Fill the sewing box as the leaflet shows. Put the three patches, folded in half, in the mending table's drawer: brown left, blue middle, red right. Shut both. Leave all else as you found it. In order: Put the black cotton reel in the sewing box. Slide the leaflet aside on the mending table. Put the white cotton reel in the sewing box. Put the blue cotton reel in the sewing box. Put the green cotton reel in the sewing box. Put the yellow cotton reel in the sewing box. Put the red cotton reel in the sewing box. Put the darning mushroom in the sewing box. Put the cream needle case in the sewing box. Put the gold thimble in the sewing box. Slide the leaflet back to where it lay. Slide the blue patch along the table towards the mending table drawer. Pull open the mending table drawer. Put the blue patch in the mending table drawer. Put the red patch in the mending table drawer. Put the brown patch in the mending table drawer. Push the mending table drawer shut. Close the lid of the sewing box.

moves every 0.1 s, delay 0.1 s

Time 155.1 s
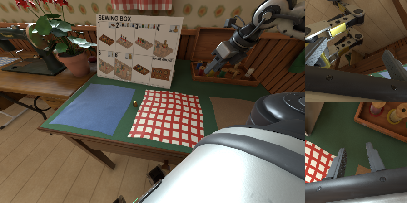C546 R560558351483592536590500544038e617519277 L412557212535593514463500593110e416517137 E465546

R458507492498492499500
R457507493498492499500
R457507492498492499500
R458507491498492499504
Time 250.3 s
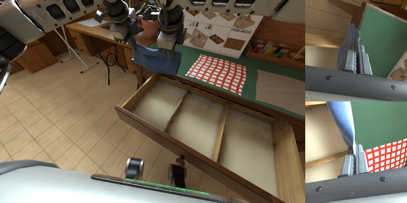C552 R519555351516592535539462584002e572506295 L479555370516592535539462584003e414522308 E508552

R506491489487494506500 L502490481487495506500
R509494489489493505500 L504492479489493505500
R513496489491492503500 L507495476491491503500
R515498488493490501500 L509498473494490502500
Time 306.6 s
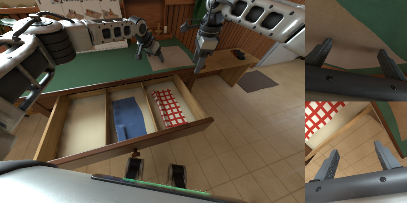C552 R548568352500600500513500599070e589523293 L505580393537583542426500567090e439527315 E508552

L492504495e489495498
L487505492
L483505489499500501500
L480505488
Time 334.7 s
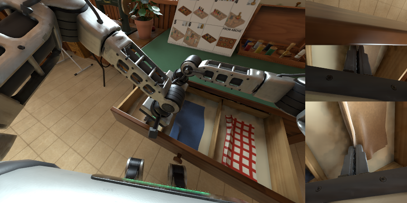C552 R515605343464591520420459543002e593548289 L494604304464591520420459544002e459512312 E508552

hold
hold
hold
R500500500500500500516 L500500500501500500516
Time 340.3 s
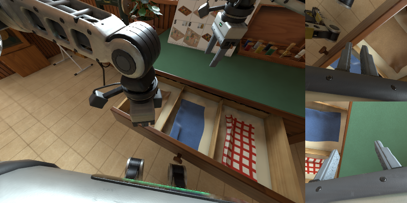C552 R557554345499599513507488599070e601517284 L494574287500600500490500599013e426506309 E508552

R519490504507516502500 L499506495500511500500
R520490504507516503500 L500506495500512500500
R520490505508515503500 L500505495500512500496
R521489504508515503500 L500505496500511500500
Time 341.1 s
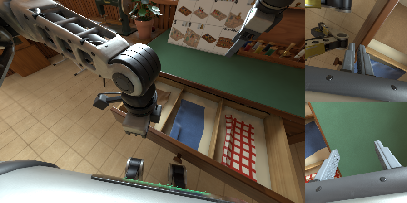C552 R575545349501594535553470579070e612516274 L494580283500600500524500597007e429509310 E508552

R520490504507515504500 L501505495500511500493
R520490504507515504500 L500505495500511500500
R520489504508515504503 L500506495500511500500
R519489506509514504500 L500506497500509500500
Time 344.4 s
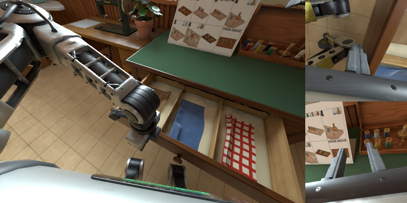C552 R623518368529538588595500468040e625524255 L495597280500600500548500588000e434521314 E508552

hold
L501500502
L502499503
L503500505501500500500
L504501508502500499500
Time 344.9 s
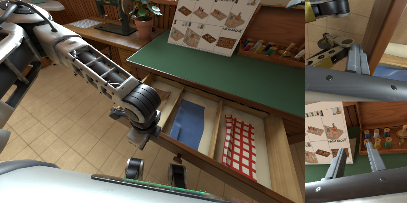C552 R623518368529538588595500468040e625524255 L495597281500600500548500588000e434521314 E508552

L506501512503500498500e502496499
L508501516504500497500
R500500501 L510501520506500497500
L511501522507500497500
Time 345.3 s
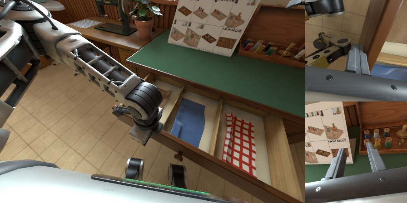C552 R623518368529538588595500468040e625524255 L498597286503600505548494587000e435520314 E508552

L512501524508500496500
L513501526509499495500
L513502526509499495500
L513502527509500495500
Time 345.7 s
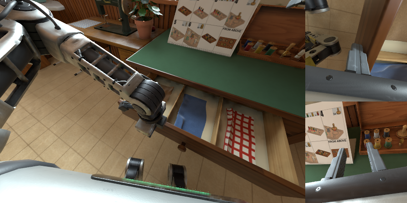C552 R623518369529538588595500468040e625524255 L502598294508599515547483586000e436520314 E508552

L513503527509500495500
L513504527509499495500
L513504526508499496500
L513504526508500496500
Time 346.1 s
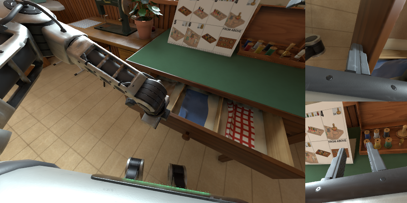C552 R623518369529538588595500468040e625524255 L509599306516594529545467583000e437521314 E508552

L513504525508500496500e505502501
L513504524508500496500
L513503524508500496500
L512503524507500496500
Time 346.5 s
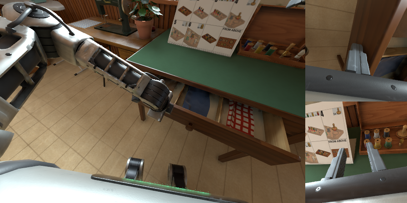C552 R623518369529538588595500468040e625524255 L513600315521590538543456579000e439522315 E508552

L513503524507500496500
L513504524507500496500
L513504523507500496500
L512503523507499496500
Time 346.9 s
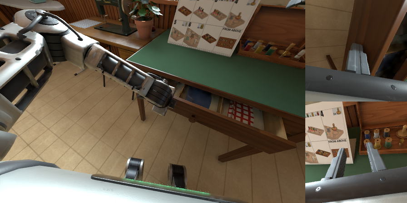C552 R623518369529538588595500468040e625524255 L520601326527583549540444573000e441526315 E508552

L513502523506499497500
L513502523505500497500e510504500
Re500496499 L513502522
L512501520501500499500
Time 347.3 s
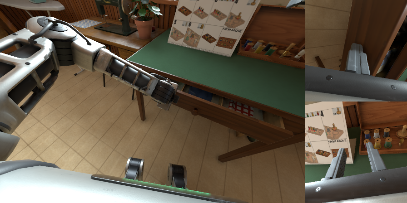C552 R623518368529538588595500468040e625524255 L524601335530578555537437568000e443527315 E508552

L511501518
L509501515501500500500
L507501511
L506501509
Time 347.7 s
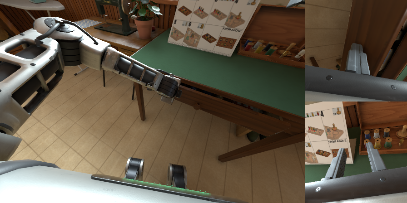C552 R623518369529538588595500468040e625522255 L529601343530577556537436567000e447528315 E508552

L504501506
L503501504
hold
hold
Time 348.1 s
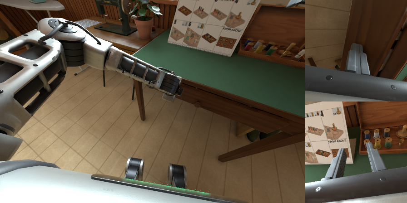C552 R623518369529538588595500468040e625522255 L530601345530577556537436567000e448528315 E508552

hold
L502501502
L503501504
L504501506
L504500507
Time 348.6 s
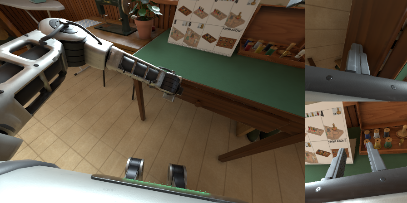C552 R623518369529538588595500468040e625522255 L531601346530577557537436567000e449528315 E508552

L504500507
L504500508
L504500507
L503501505
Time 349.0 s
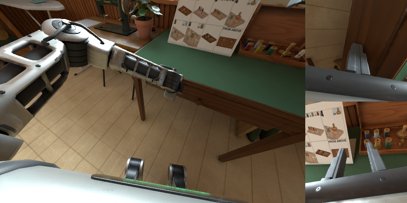C552 R623518368529538588595500468040e625522255 L532601349530577556537436567000e450529315 E508552

L503501505
hold
hold
L500499501
L497497497
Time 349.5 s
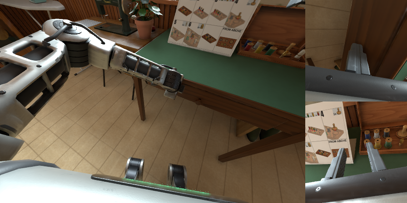C552 R623518368529538588595500468040e625522255 L532601349530577556537436568000e450529315 E508552

L492492487
L485489479500500500514
L477486479498499501509e480484499
L469483482496498501509e472481498
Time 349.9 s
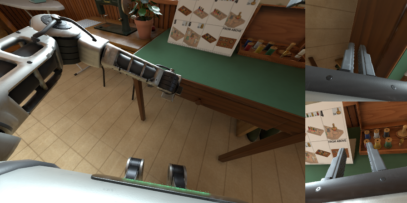C552 R623518369529538588595500468040e625522255 L527597343530577556537436568014e446527315 E508552

L464482486496498502500e467481496
L462482489496498503511e467482494
L461484490495498503500e465483491
L460483490494498502510e464481487
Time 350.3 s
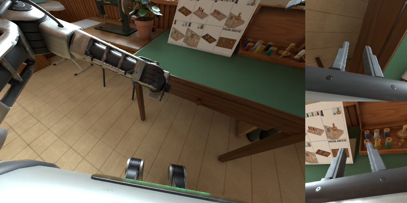C552 R623519369529538588595500468040e625523255 L512590337526581552537441572030e433519313 E508552

L459483489495498503500e463483485
L460482489495497503510
L460481489495497503500
L460482489495498503510
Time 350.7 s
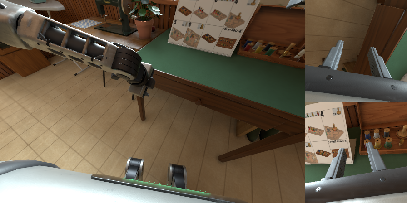C552 R623518369529538588595500468040e625523255 L494582332522586547536448578050e416512307 E508552

L461482489495498502500
L462483489494498502510
L462482488494497503500
L461481488495497503510
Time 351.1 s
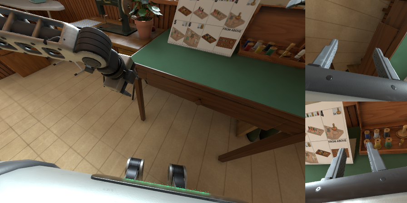C552 R623518369529538588595500468040e625523255 L477574327518590541535456583070e400509296 E508552

L461481489495498502500e470501466
L461483489495498502510
L462483489495498503500
L462482489494498503510
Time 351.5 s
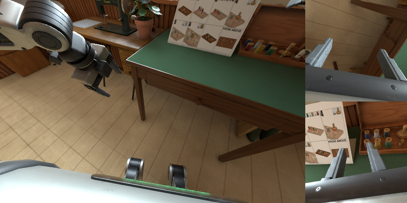C552 R623518369529538588595500468040e625522255 L459565321513593534533463587090e384511278 E508552

L462481490494497502500
L462482491495497502508
L465484491495498502500
L470486492496498502500
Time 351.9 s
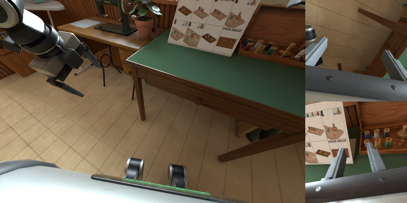C552 R623518369529538588595500468040e625522255 L444558317510595528531470590108e378516268 E508552

L479489495497499502500
L488494497498499501500
L494497499
L498499499
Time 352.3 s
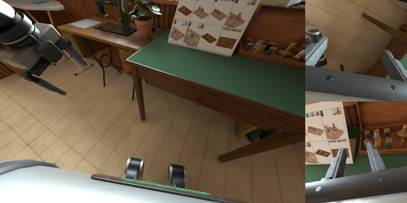C552 R623518368529538588595500468040e625522255 L437554315508597525529474592108e375520262 E508552

hold
hold
B500500499
B500500492
B500500480
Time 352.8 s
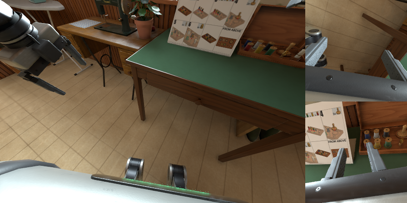C552 R623518368529538588595500468040e625522255 L436554315508597525529474592108e375520262 E508552

R501500499 B500500466
R502500499 L501500501 B500500453
B500500442
R501500499 B500500434
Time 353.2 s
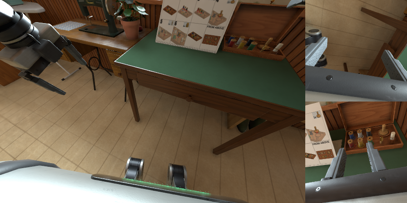C552 R624518368530538588595500468040e625522254 L437554315508597525529474592108e375520262 E508552

R501500499 L500500500500501500500 B500500430
B500500428
B500500429
B500500434
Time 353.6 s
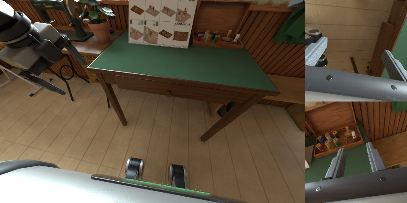C552 R624518368529538588595500468040e624523258 L437554315508597525530474592108e374520258 E508552

B500500441
B500500451
R499500501 B500500463
B500500477
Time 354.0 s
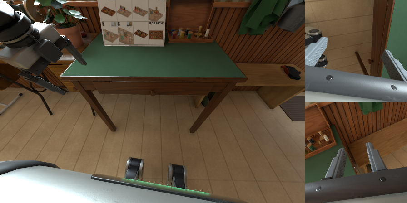C552 R624518368529538588595500468040e624523256 L437554315508597525530474592108e374520260 E508552

R499500501 L499500499
R498500501 L499500499500499500500 B506500503
B517500513
B529500521
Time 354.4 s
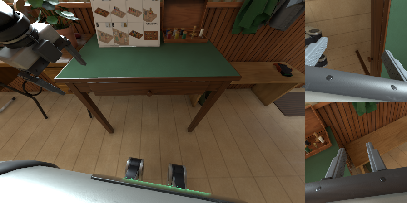C552 R623518368529537588595500468040e625523254 L436554315508597525529474592108e375521262 E508552

B539501529
B548502535
R499501502 L499501500 B556502540
B561502544
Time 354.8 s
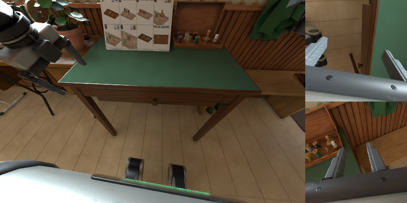C552 R623518369529538588595500468040e625523255 L436554315508597525529474592108e375521262 E508552

B564503547
B564503548
B562503547
B558503544
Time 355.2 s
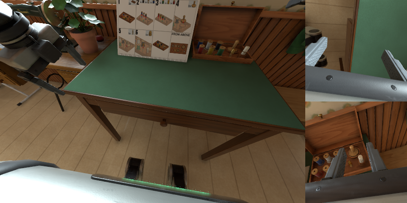C552 R623518369529538588595500468040e625522249 L436554315508597525529474592108e375521260 E508552

B552502539
B545501533
B535501526
B524501518
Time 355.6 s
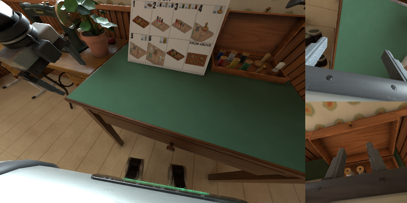C552 R623518369529538588595500468040e625522252 L436554315508597525529474592108e375521261 E508552

R501498497 L500499500 B513500510
hold
L501499499
hold
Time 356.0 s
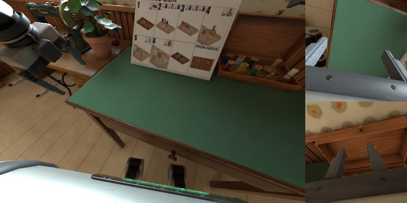C552 R623518368529538588595500468040e625523255 L436554315508597525529474592108e375520262 E508552

hold
R500501501
hold
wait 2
R502501503
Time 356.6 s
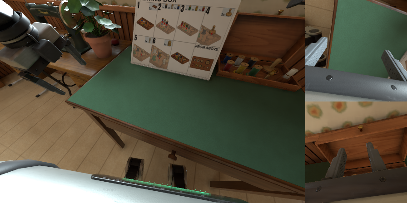C552 R623518369529538588595500468040e625523255 L436554315508597525529474592108e375520262 E508552

R504502507500500500503
R507504514499500501500
R509506519498500501496
R511507521498501501500
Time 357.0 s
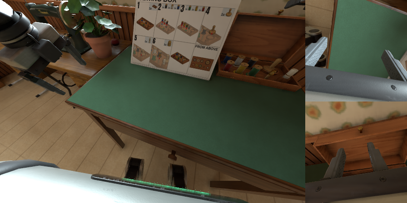C552 R625519372529538588595500468043e624523257 L436554315508597525529474592108e375520262 E508552

R512507521498501501500
R513506521498501500500
R512506520498501500500
R511505519498501500500
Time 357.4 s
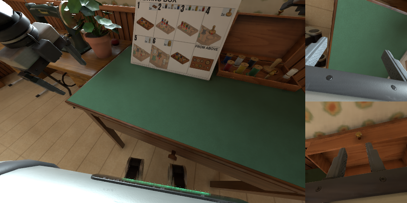C552 R631522382530542586594500467038e618522268 L436554315508597525529474592108e375520262 E508552

R510505516499501501503
R507503511
R504502506500501500495
R502500503
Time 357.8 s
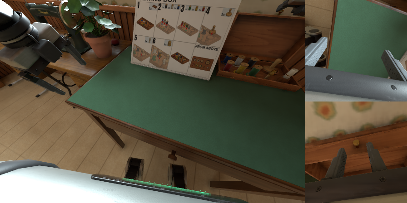C552 R635524389530544585594501466041e614521273 L436554315508597525529474592108e375520262 E508552

hold
hold
hold
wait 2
R501501502500500500503
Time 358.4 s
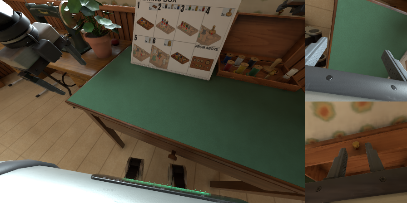C552 R635524389531544585594500466036e613521274 L436554315508597525529474592108e375520262 E508552

R502502505500500500497
R503504508
R504505509500500500491
R503505509
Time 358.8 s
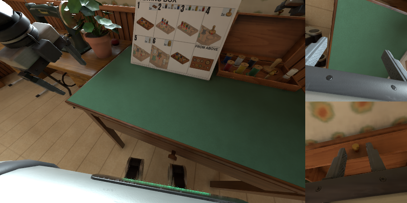C552 R636526392531544585594500466039e612521276 L436554315508597525529474592108e375520262 E508552

R503504509
R503504508
R502503507
R502502505
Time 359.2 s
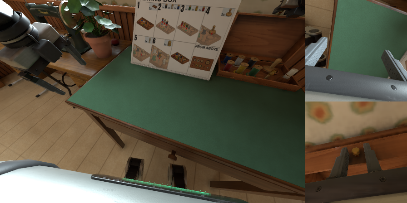C552 R637527395531544585594500466030e608521280 L436554315508597525529474592108e375520262 E508552

R501501503
R501501502
R500500501500500500503
R500500500
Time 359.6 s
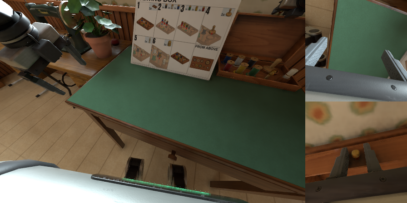C552 R638528397531544585594500466030e606521282 L436554315508597525529474592108e375520262 E508552

R500500500500500500495
hold
R500500500
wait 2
R499499499500500500497
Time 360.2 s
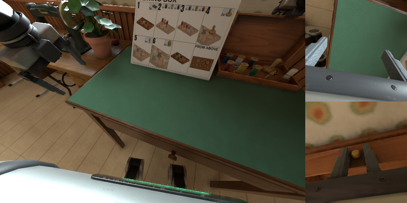C552 R638528397531544585594500466028e605521282 L436554315508597525529474592108e375520262 E508552

R498499498
R499499498500500500497
hold
R500500500500500500497
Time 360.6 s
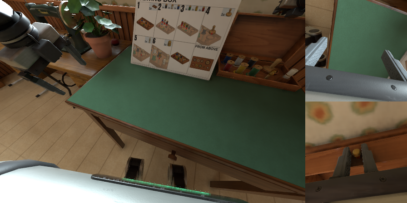C552 R637528396531544585594500466022e606521281 L436554315508597525529474592108e375520262 E508552

R500500500
R500500500500500500497
hold
R500501500500500500497
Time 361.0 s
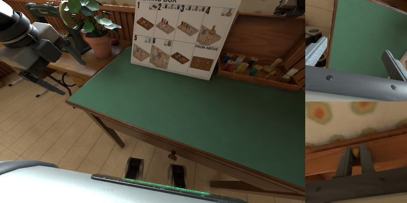C552 R637528396531544585594500466016e606521281 L436554315508597525529474592108e375520262 E508552

hold
hold
R500501500499500500497
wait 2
R500500498
